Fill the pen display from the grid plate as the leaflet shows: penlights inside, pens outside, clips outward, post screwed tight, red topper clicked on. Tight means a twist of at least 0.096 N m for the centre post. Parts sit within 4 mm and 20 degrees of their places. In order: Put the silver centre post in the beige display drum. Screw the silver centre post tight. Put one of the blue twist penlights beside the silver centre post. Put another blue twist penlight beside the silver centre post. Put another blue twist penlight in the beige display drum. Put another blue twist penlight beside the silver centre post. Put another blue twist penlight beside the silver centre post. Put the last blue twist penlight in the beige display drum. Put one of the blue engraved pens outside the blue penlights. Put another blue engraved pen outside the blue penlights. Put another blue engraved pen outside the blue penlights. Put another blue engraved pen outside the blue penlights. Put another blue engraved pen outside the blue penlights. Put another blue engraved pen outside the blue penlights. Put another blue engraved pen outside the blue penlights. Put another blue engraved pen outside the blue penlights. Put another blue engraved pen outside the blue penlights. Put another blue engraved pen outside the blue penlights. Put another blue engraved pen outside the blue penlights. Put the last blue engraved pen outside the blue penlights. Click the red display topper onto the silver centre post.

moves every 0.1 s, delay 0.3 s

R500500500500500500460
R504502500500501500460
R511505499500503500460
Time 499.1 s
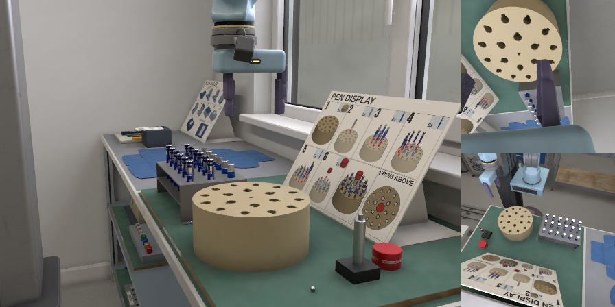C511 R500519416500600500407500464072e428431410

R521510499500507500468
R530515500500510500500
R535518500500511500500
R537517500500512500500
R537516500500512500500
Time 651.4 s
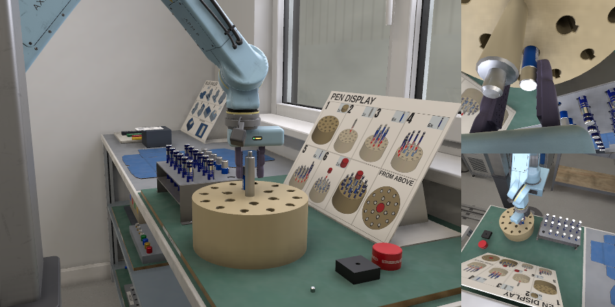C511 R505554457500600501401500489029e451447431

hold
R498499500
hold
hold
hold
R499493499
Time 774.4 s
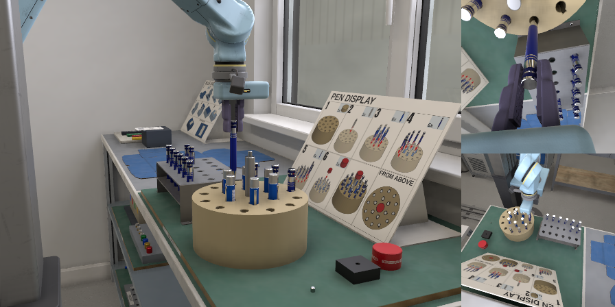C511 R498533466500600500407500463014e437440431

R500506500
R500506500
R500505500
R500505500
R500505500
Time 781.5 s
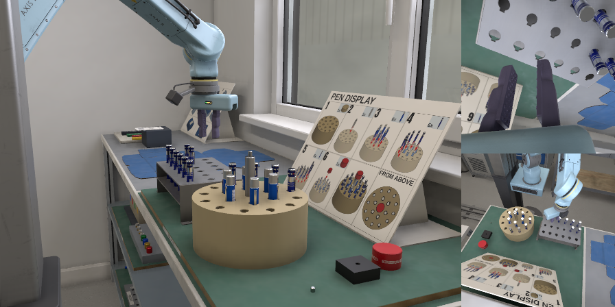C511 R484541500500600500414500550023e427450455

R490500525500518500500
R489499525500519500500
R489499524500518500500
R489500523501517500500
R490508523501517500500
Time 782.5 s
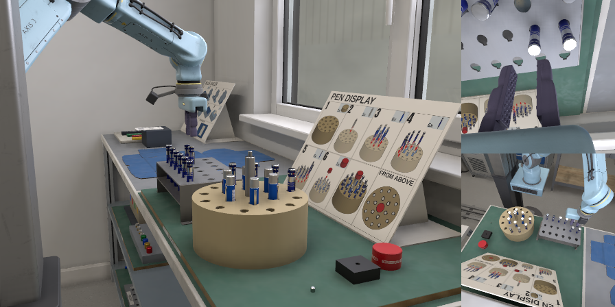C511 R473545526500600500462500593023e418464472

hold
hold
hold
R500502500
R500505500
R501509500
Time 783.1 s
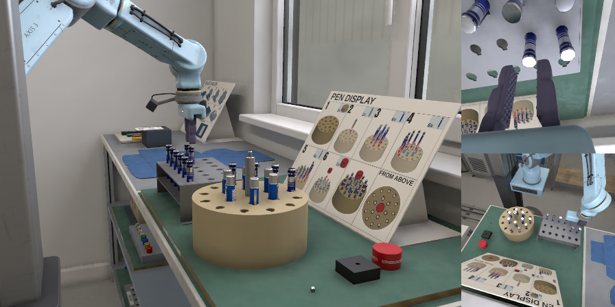C511 R473548526500600500464500593023e418466474

R501512500
R500513500
R500512500e499507505
R500509499e499505504
R500506498e500502502
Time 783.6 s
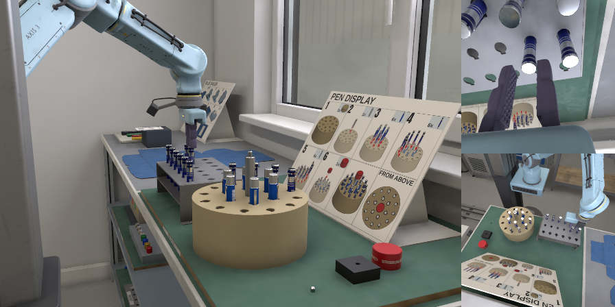C511 R473552526500600500464500593023e418468475

R501503498
hold
hold
hold
R500500500500500500486
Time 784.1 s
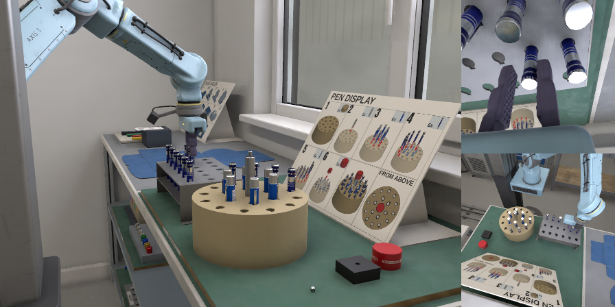C511 R473556526500600500464500593023e418470477

hold
hold
hold
hold
R500500500500500500495
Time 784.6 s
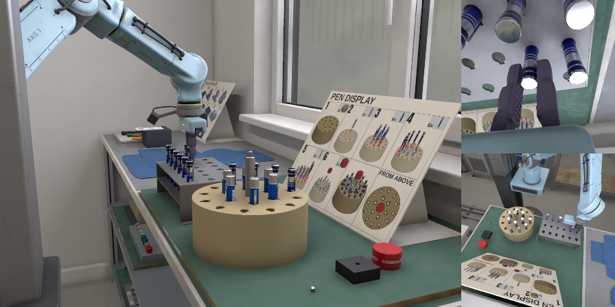C511 R473556526500600500464500593014e418470477

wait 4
R500492500
R500483500
R500471500
R501462500
R501457500
R500457499500499501500
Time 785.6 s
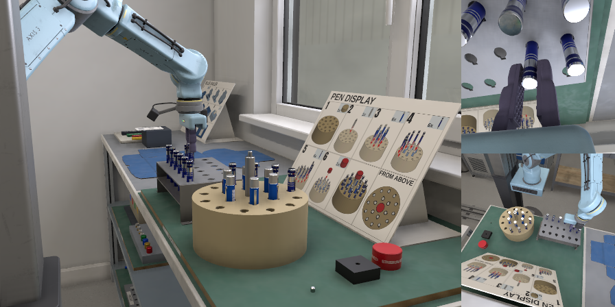C511 R473553526501600500464500593014e418468476

R500457498500498501500
R501458494500495500500
R503465487500488500500
R505471479500481500500
R506482474500477500500
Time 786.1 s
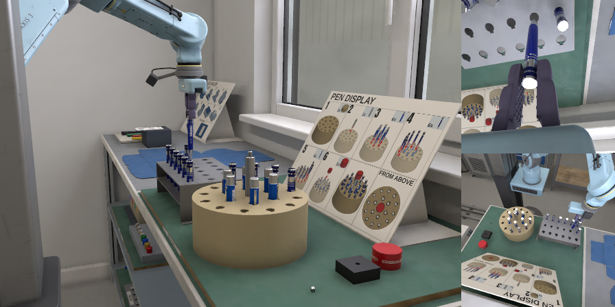C511 R473530525500600500463500593014e417460469

R507492472500475500500
R507499471499474500500
R508500471499474500500
R507500472500475500500
R508500471500474500500
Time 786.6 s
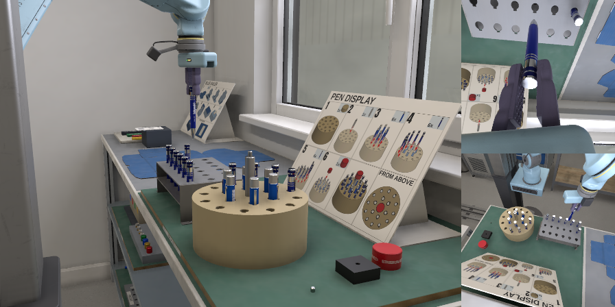C511 R476517514500600501433500574014e419450457

R508500471500474500500
R507500471500474500500
R507500471500474500500
R507500471500474500500
R507500471500474500500
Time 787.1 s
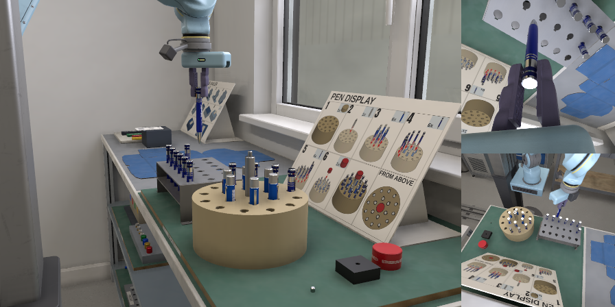C511 R480518498500600500406500534014e422442446

R507500471500474500500
R508499471500474500500
R508500471500474500500
R508500471500475500500
R507500471500474500500
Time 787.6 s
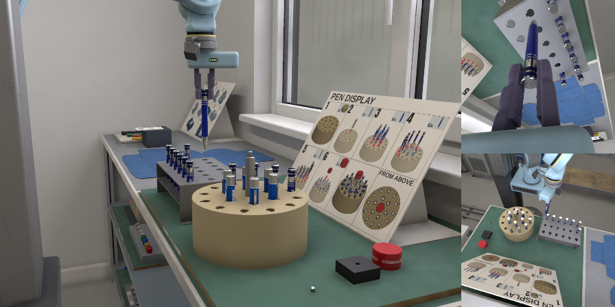C511 R484518482500600500401500484014e425437434

R507501471500474500500
R507504471500475500500
R506516476500479500500
R505528482500484500500
R503528491500491500500
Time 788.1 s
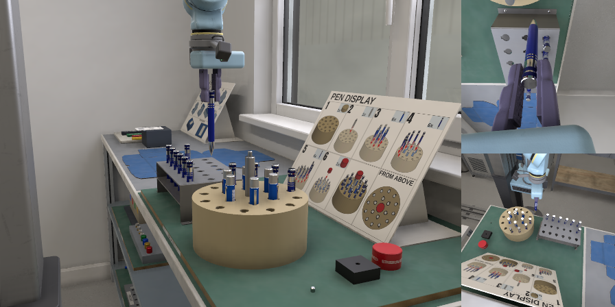C511 R488518466500600500420500440014e426434424

R501520497
R500509500
hold
hold
hold
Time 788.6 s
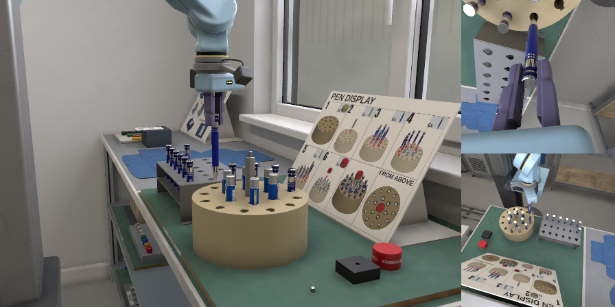C511 R490529458500600500438500422014e430435424

R500501500
R499503501500499500500
R499505501
R500506501
R500506500
R500505500
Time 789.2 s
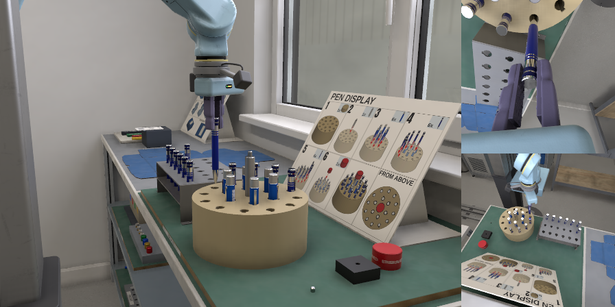C511 R490530458500600500438500422014e430435424

R500505500
R500506500
R500506500
R500506500
R500506500
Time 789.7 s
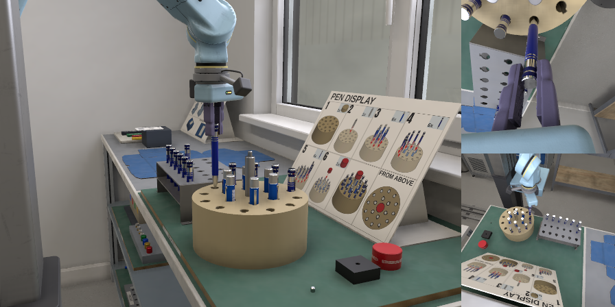C511 R490534458500600500438500421014e432436425

R500505500
R500505500
R500505500
R500505501
R500506500
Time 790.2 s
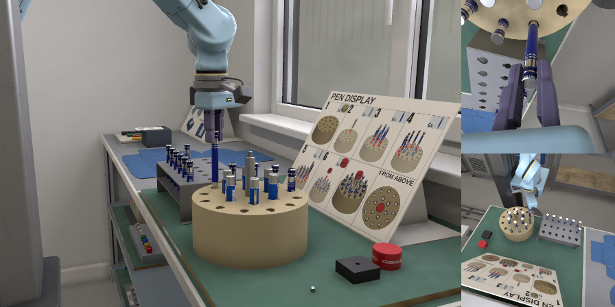C511 R490537458500600500438500421014e433437426

R500506500
R500506500
R500506500
R500506500
R500505500
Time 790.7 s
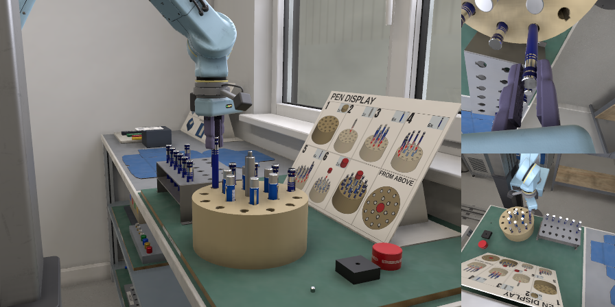C511 R490540458500600500438500421014e434438427

R500505500
R500506500
R500506500
R500506500
R500505500
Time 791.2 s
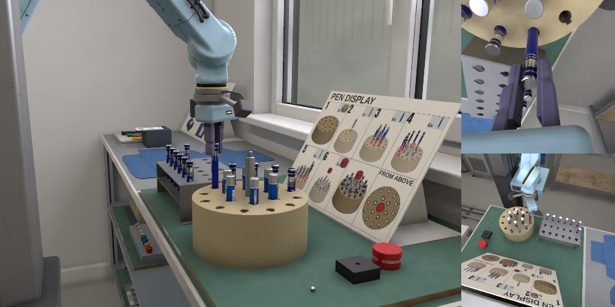C511 R490543458500600500438500421014e436439429

R500505500e500502506
R500506500e500503506
R500506501e502503504
R501505500
R500505500
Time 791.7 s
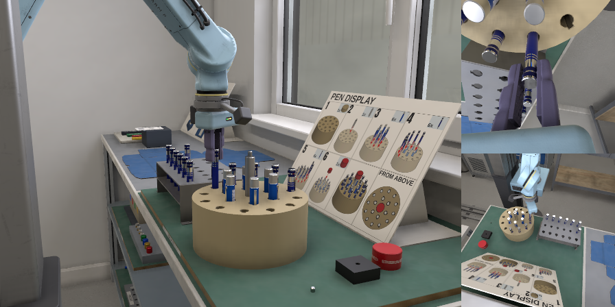C511 R490546458500600500438500421014e437440430

R500506500
R500506500
R501506500
R501505500
R500505500
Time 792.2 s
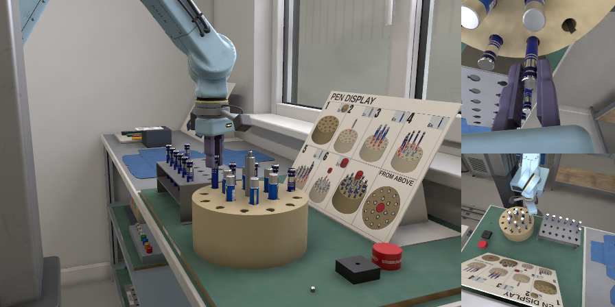C511 R490549459500600500438500421014e438441432

R500505500500500499500
R500506500
R500505500
R501504500
R500503500
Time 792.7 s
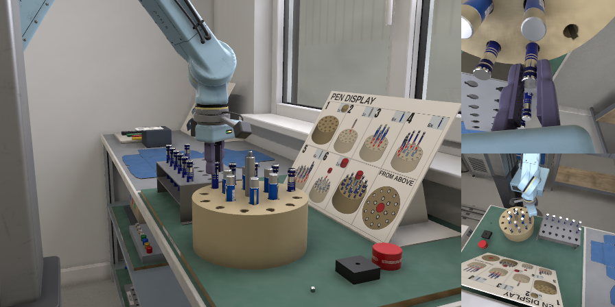C511 R490552458500600500438500421014e439442433

R500502500
R500502500
R501502500
R500500500
hold
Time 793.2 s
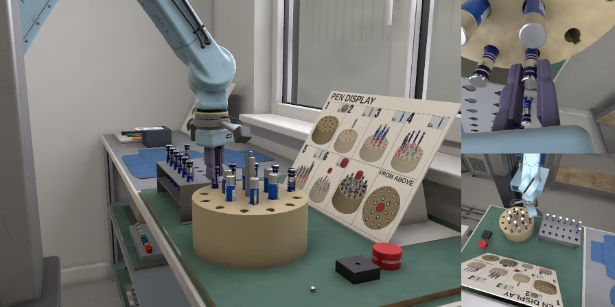C511 R490554458500600500438500421014e440443434

hold
hold
hold
hold
R500500500500500500514
R500500500500500500509
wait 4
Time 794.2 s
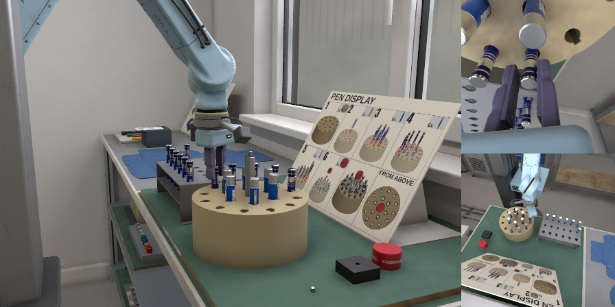C511 R490554458500600500438500421024e440443434

R499499499
hold
hold
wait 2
R500493499
R500484500500501500500
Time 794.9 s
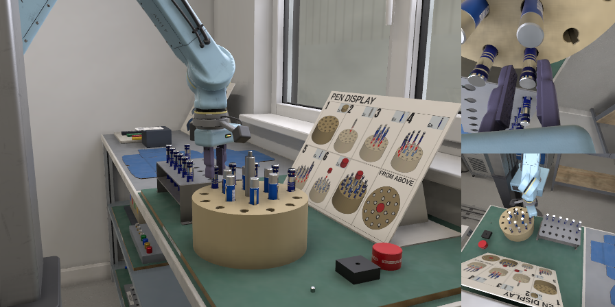C511 R490554458500600500438500421023e440443434

R499474506500504500500
R497470513500509500500
R494479522500517500500
R491491531500524500500
R491500535499527501500
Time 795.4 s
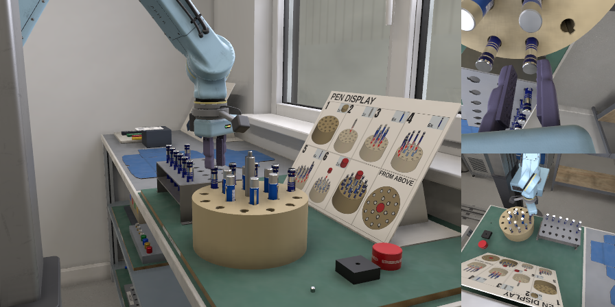C511 R489548459500600500436500423023e437440432

R491500535500527500500
R491499534500527500500
R490499535500527500500
R490500534500527500500
R490499534500527500500
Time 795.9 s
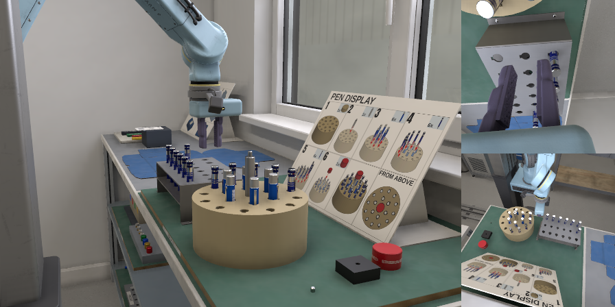C511 R485542475500600500410500456023e430442440

R490499534500527500500
R491499535500527500500
R491499535500527500500
R491499535501527500500
R490499535501527500500e485517524
